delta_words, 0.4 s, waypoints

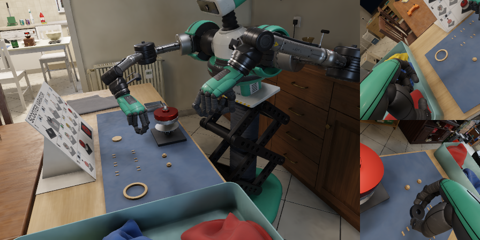R -182 463 926, 0 100 -1, 72 -1 -69, 24, tips 14 27 124, 24 66 125, 6 67 125, -10 42 56, -22 42 51. L 74 312 669, 0 100 0, 97 0 22, 20, tips 17 -22 106, 17 -71 108, 6 -44 74, -10 -40 66, -21 -39 59. Base. Camera 572, -3 43 90, 100 6 0

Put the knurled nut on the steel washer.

R right 41 up 36 away 37 tipaway 1 ccw 40 close 15t500509498i499497499m500495498r499501499l500500500 L right 0t500500500m500500499r500500500l500500500
